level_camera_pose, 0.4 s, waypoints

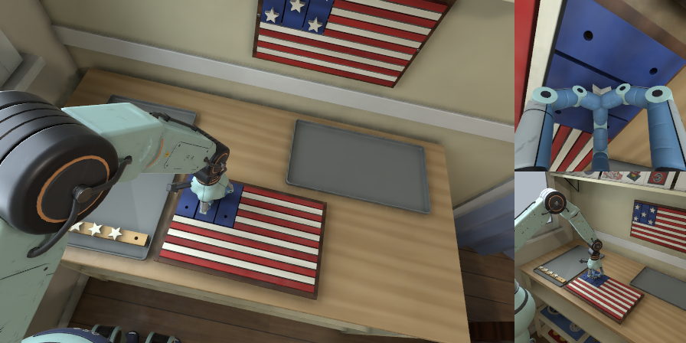R -48 777 317, 1 100 2, 26 -2 96, 0, tips 0 -7 126, 9 4 126, -7 4 126. Base. Camera 1647, 9 88 46, 99 -10 0
R488694329501600502526498596000t500500500i500500500m500500500 B500500500

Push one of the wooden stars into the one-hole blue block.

R488694329500600500525500597000t500503503i493497500m506496500
